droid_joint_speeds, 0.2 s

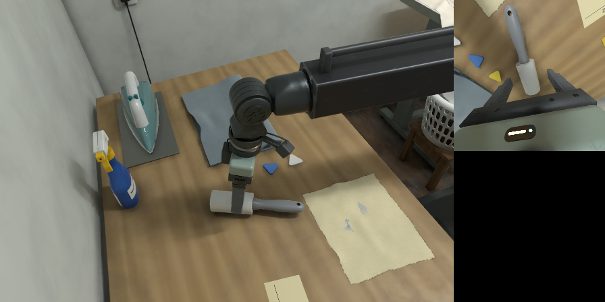R joints 7 365 0 -82 20, 964 -114 78, 14 -2 -99, 46 89 5, 88. Torso joints 592. Camera 1074 332 709, -14 -67 -73, -95 30 -10

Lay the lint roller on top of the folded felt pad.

[0.00, 0.000, 0.00, 0.00, 0.00, 0.20, -0.052]
